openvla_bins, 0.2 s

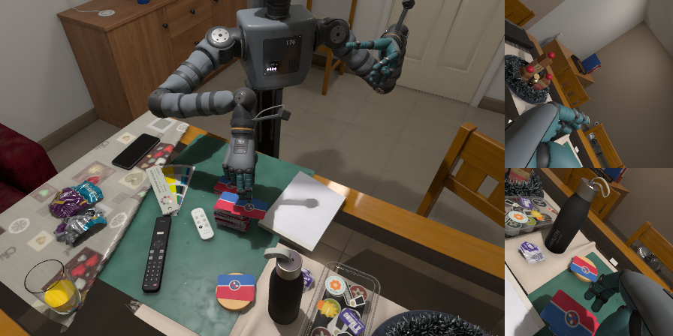R -10 50 890, 6 78 62, -16 62 -77, 49, tips 18 20 124, 23 89 126, 7 79 124, -9 37 67, -21 37 61. L 276 -277 855, -93 22 -31, -37 -71 60, 96, tips 15 12 123, 21 -106 124, 4 -106 125, -13 -107 122, -28 -104 102. Camera 789, -1 -72 -70

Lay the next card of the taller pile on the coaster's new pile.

134 140 117 139 139 136 189 126 123 127 128 128 128 128 133 129 128 129 128 128 130 127 128 128 128 128 128 128 255 128 128 128 128 128 128 128 128 128 128 128 128 128 128 128
